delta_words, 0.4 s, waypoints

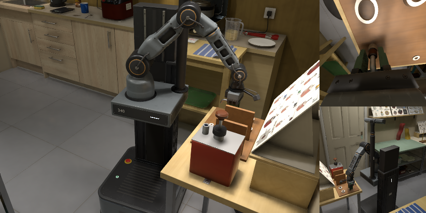R 367 698 1160, 3 100 -2, -50 0 -87, 29. Base. Camera 748, 1 51 86, 100 -1 0

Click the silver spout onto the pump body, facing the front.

R up 8 tipaway 0 close 14
